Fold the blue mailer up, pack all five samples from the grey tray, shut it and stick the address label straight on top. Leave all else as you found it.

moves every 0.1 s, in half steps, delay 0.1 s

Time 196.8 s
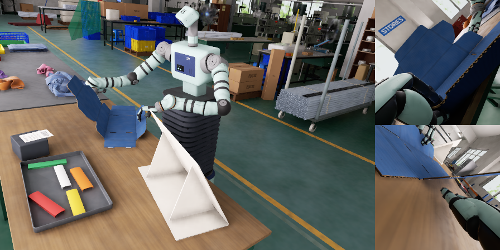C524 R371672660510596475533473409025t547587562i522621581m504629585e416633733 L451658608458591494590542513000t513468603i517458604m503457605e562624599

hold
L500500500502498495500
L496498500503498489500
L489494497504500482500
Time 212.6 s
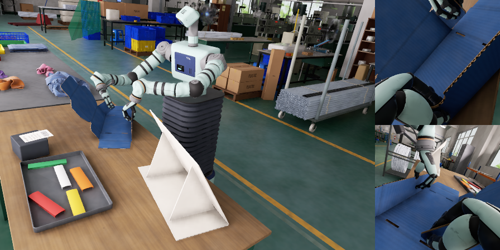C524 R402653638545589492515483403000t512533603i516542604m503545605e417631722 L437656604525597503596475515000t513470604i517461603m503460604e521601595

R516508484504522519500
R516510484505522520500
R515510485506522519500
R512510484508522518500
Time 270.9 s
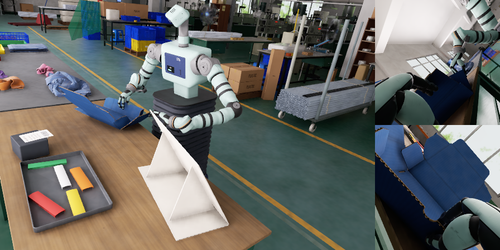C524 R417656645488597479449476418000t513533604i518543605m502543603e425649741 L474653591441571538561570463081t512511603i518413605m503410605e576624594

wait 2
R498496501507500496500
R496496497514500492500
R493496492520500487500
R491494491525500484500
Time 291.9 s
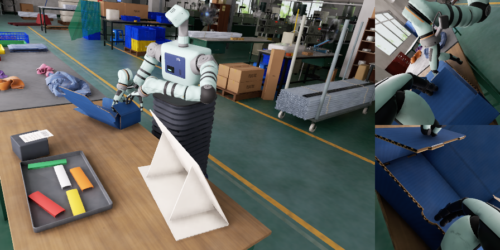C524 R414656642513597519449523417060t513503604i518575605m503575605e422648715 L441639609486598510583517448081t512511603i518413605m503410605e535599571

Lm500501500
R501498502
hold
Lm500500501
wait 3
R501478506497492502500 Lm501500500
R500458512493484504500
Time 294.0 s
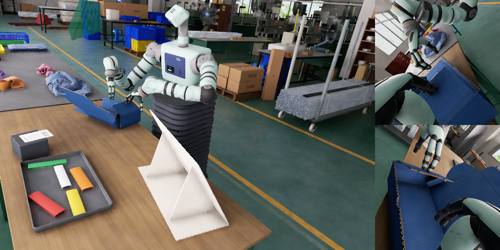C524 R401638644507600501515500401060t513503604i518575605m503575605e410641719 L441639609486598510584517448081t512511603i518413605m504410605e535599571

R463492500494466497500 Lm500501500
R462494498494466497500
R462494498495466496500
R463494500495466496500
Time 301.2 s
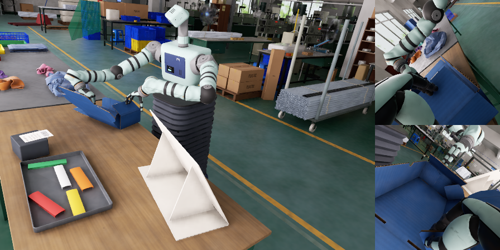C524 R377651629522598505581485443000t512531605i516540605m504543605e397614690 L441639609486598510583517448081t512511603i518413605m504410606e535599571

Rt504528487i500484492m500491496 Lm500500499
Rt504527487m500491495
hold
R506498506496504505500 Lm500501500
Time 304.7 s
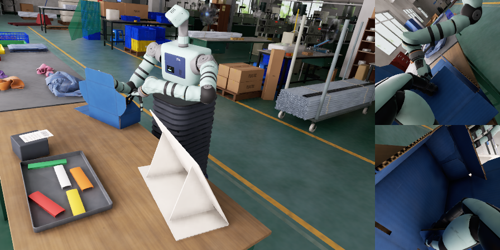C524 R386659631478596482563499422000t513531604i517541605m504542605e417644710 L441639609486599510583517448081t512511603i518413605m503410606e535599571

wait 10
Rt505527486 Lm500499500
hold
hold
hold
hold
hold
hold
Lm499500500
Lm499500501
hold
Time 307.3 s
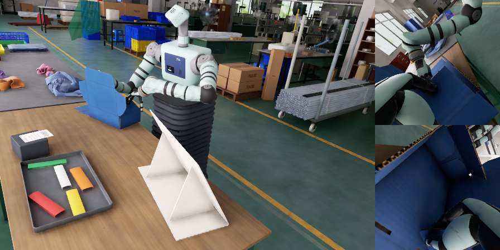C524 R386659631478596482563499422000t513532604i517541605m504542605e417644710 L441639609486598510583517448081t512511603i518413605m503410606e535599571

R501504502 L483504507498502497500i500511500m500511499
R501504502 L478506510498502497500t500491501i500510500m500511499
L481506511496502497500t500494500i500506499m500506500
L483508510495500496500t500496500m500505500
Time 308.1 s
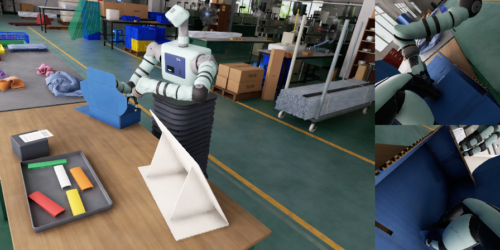C524 R386660631478596482563499422000t513532604i517541605m504542605e417644710 L435643611493600506583509446060t512497605i518424606m504425605e525600572

L496520497497498495500
L499520498497500495500m499499500
L501516497
L500510500498500497500
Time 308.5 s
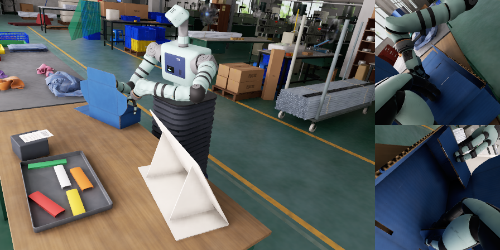C524 R386660631478596482563499422000t513532604i517541605m504542605e417644710 L434647611497600503584505445061t513497604i518424605m504424605e522600573

L500506500
hold
hold
hold
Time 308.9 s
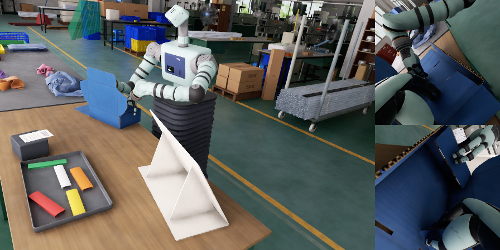C524 R386660631478596482563499422000t513532604i517541605m504542605e417644710 L434649611498600503584503445061t513497604i518424605m503424605e522601573

L498506501497498499500t500495500i500504500m500505500
L495514503496500497500
L497516499498500497500t500495500i500504500m500505500
L500514496498500497500t500495500i500504500m500505500
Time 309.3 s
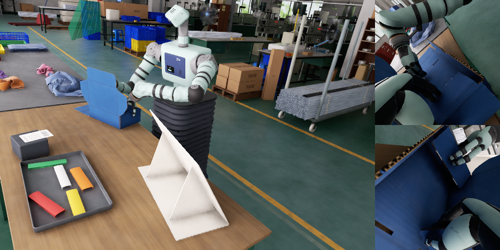C524 R386660631478596482563499422000t513532604i517541605m504542605e417644710 L433651611499600501584502445054t513494604i518427605m503427605e521601573

L501508497498500497500i500505500m500500501
L502502499t500496500i500502500m500501500
Lt500495500i500503500m500501500
Lt500493500i500504500m500504500
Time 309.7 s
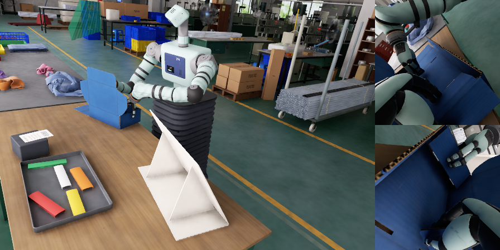C524 R386660631478596482563499422000t513532604i517541605m504542605e417644710 L433653610501600501584500445049t513491604i518430605m504428605e520602574

hold
L502506499i500505500m500504500
L503512496t500492499i499505499m500505499
L505512493t500491499i499506499
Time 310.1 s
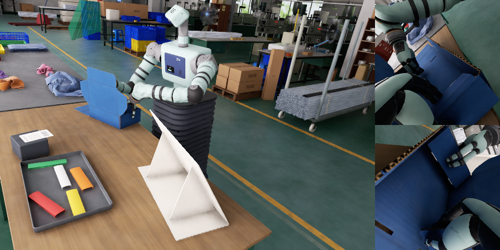C524 R386660631478596482563499422000t513532604i517541605m504542605e417644710 L433654610501600500584500445044t513488605i518432606m504431605e520602574

L508512493t500491499i499506500m500505500
Lt500491499i500507500m500505500
Lt501491499i500508500m500506500
R500500500 Lt501490498i500508499m500506499
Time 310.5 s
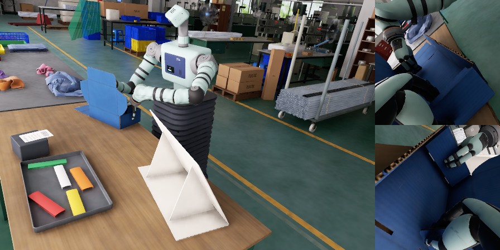C524 R386660631478596482563499422000t513532604i517541605m504542605e417644710 L434656608501600501584500445034t513482604i518437605m504436605e521603574

L500498500t501488498i500509498m500506499
Lt501486497i500509498m500505499
Lt501486497i500508498m500505499
Lt500485496i500508498m500504499
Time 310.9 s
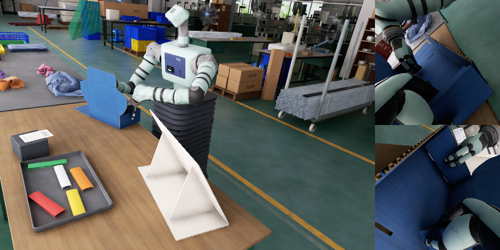C524 R386660631478596482563499422000t513532604i517541605m504541605e417644710 L435656608501600500584500446025t513479604i518442605m504441604e521603574

Rt503526487i498482491 Lt500489498i500506499
Lt499495499i500503500m500501500
Lt499499500i500500501
Lt499497500i500501500
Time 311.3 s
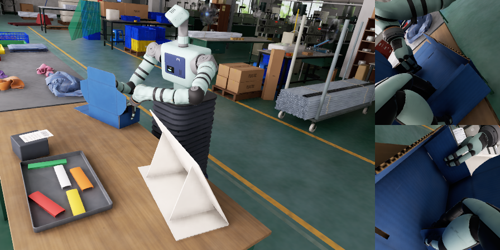C524 R386660631479596482563499422000t514532604i518542605m504541604e417644710 L434656608501600500584500446019t513475603i518444605m504443604e521603574

L500500500t501485495i499510497m500505499
L503502496498498497500t501481493i499512496
L503502494t501479492i499513496m500508498
L502502495496500497500t501479493i499513496
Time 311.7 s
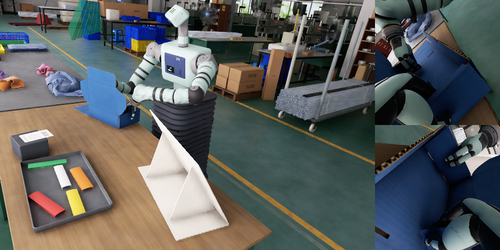C524 R386660631479596482563499422000t514532604i518542605m504541604e417644710 L435656608502600500584498446016t513474603i518445604m504444604e521603574

L503504494495500496500t502479492i500514495m500508497
L503506494497498495500t502478491i500514495
L504506495t502477490i500515495m500509497
hold
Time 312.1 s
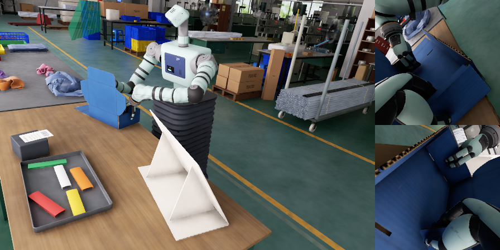C524 R386660631479596482563499423000t514532604i518542605m504541604e417644710 L435656607504600498584495446016t513474603i518446604m504445604e520602574

Lt503475489i499516494
hold
Lt503474488i498517493m500510496
hold
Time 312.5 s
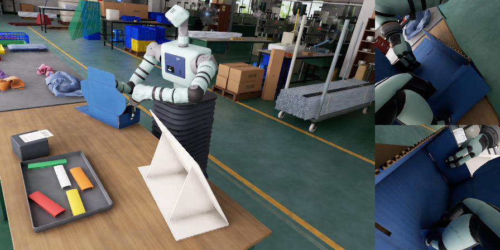C524 R386660631479596482563499423000t514532604i518542605m504541604e417644710 L435656607504600498584496446015t513473603i519446604m503445604e520602574

Lt503472487i499518493m500511496
hold
Rt502526487m500495497 Lt504471486i500518493
Lt504470485i498519493m501511497
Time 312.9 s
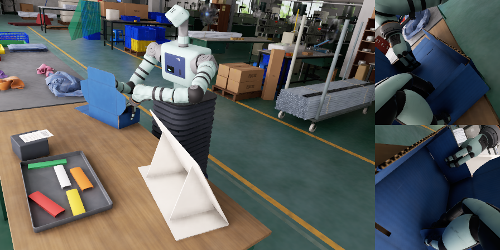C524 R386660631479596482563499423000t514532604i518542605m504541604e417644710 L435656606504600498584495447010t513471603i519449603m503448603e521602574

Lt504470484i498518493
Lt504472484i498518492m501509497
Lt505470483i500519491m500510496
Lt505469482i502519490
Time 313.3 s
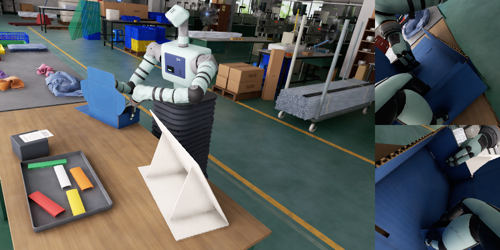C524 R386660631479596482563499423000t514532604i518542605m504541604e417644710 L435657606505600498584495447004t512468602i516452603m504451603e521602574

L501500502t505469482
L501496502
hold
L500496500
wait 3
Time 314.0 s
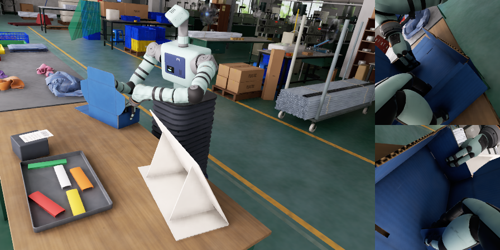C524 R386660631479596482563499422000t514532604i518542605m504541604e417644710 L435656606505600498584495447004t512468602i516452603m503451603e521602573

hold
L499498503498500497500
L499500503497500495500
L499500503494500494500
L499502503493500492500
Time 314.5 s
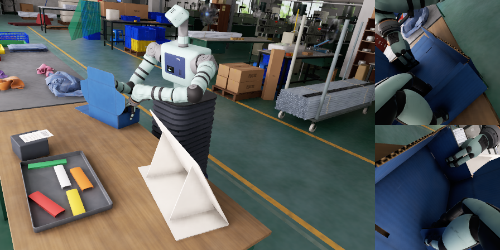C524 R386660631479596482563499422000t514532604i518542605m504541604e417644710 L435657606507600496584492447004t512468603i516452603m503451603e520601574

L499506503493500492500
L501508502493500492500
L501508502495500491500
Rt501526487m499496498 L501510502t506468481i500518492
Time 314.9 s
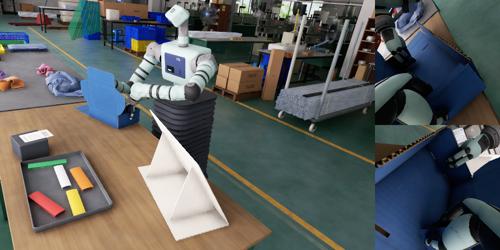C524 R386660631479596482563499423000t514532604i518542605m504541604e417644710 L435657606512599491584485447004t512468603i516453603m503451603e516599574

L501508502498500497500
L503508501
Rm500498500
hold
Lt504475488i499513494m501507497
Lt501491497i500505498m500502499
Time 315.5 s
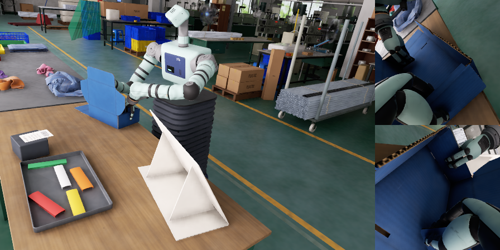C524 R386660631479596482563499422000t513532604i518542605m503541605e417644710 L435657606514599490583483447004t512469603i518453603m503452603e515598574

L502506503t500501500i500499500m500499500
L502502503t500501500
L503500501t500501499i500498500m500497500
Lt500501499i500497500m500497500
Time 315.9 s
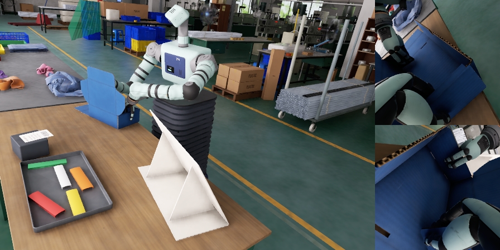C524 R386660631479596482563499422000t514532604i518542605m503541605e417644710 L435657606515598490583483447008t512472604i518452604m503451603e515599574

L504496503t500506500i500493501m500493501
Lt501509501i500489502m500492502
L501496502t501509501i500492501
Lt501505501
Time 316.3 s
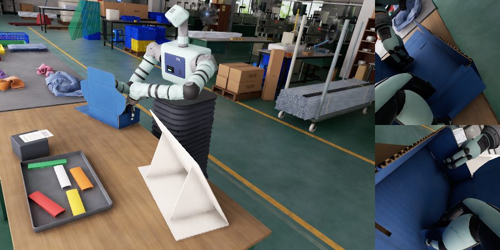C524 R386660631479596482563499422000t513532604i518542605m503542605e417644710 L435657606515598490583482447022t512478604i518443605m503443604e515598574

Li500499500m500498501
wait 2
Li500499500
hold
Rt500526488m501496498 L504498500
hold
L503496501
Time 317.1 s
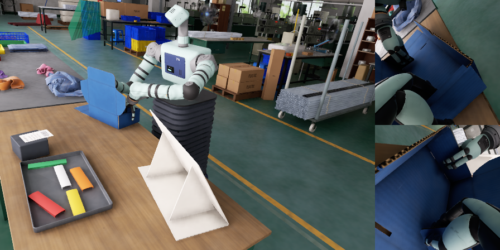C524 R386660631479596482563499423000t513532604i518542605m503542605e417644710 L435657606515598490583482447029t513481604i518440605m503441605e515598574

hold
hold
Lt500497500i500502500m500503500
Lt500495500i500504500m500505500
Lm500505500
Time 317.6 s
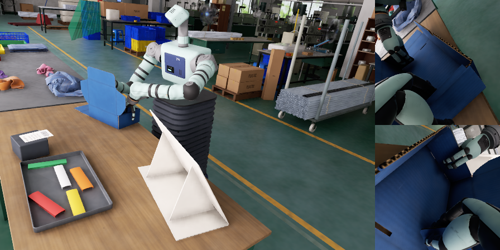C524 R386660631479596482563499423000t513532604i518542605m503542605e417644710 L435657606515598490583482447028t513481604i518440605m503441605e515598574

Lt500496500i500504500m500505500
Lt500496500i500504500m500505500
Li500504500m500505500
Rm500495497 Lt500497500i500504500m500505500
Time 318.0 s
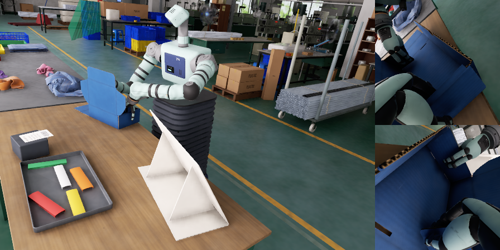C524 R386660631479596482563499423000t513532604i518542605m503542605e417644710 L435657606515598490583482447017t513476604i518445605m503447605e515598574

Lt500496500i500504500m500505500
Lt500496500i500504500m500505500
Rm501496498 Lt499500500i500504500m500500499
Lt500501500i500504500m500500499
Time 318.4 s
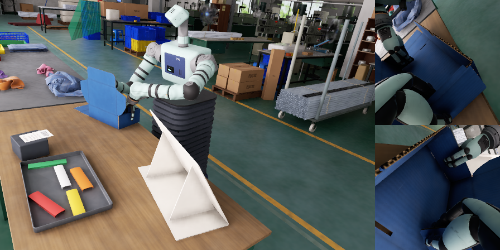C524 R386660631479596482563499423000t513532604i518542605m502542605e417644710 L435657606515598490583482447010t513473605i518450605m503452606e515598574

Li500504500
Li500505500
Lt501490497i500504498m501503499
Lt503475490i499513493m501508496
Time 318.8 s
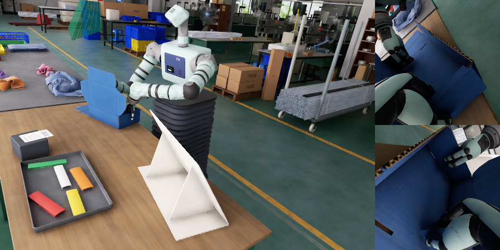C524 R386660631479596482563499423000t513532604i518542605m503542605e417644710 L435657606515598490583482447010t513475605i518453606m503452605e515598574

Lt505463480i498521488m501512494
Rt501520492i498486494 Lt505462478i498522487m500511494
R500498504t500507498i499495498m500499499 Lm500511494
R497498506t500499500i500501500m500501500 Li498522487
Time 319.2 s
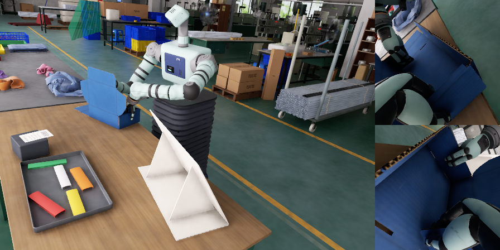C524 R386660631479596482563499423000t513532604i518542605m503542605e417644710 L435657606515598490583483447004t513471604i518455604m504454604e515598574

R497498506m500502500
R497498506t500499499i500503500m500502500
R495496507501500497500t500499499i500505501m500503500
R492490511502498495500t500496499i500512501m500507500
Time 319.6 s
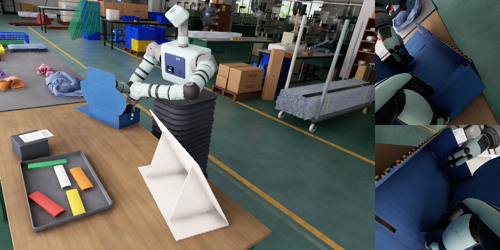C524 R385660632479596482563499423001t512529605i518541605m503544605e417644711 L435657606514599491583483447004t512471604i518455604m502454604e515598574

R485480515503492489500t500490499i501519499m500512500
R479470521506486483500t501486500i500519499m500515500
R480462522505486481500t501484500i500518499m500516500
R482458521504490479500t500485500i500514500m500516500
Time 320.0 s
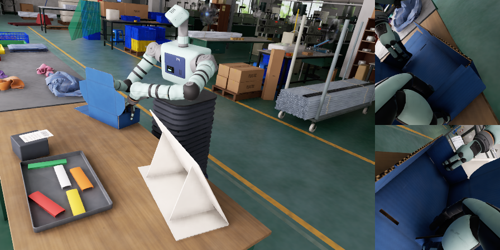C524 R382656635488598484568496426022t512520604i518556605m503554605e410640711 L435657606514599491583483447004t512471604i518455604m502454604e515598574

R487456519504494482500t500492500i500509500
R493454516502498483500
R495454516503500485500e475474500
R496456518503500485500
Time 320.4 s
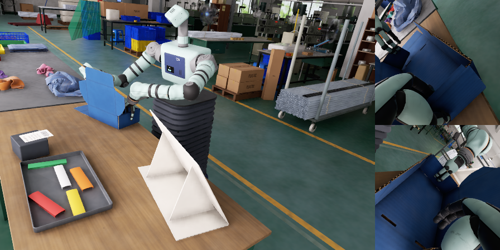C524 R379647639503599486570488430050t513508604i518570605m503570605e402632713 L435657606514599491583483447004t512471604i518455604m502454604e515598574

R499466514500498488500
R499476507501498493500
R500486504
hold
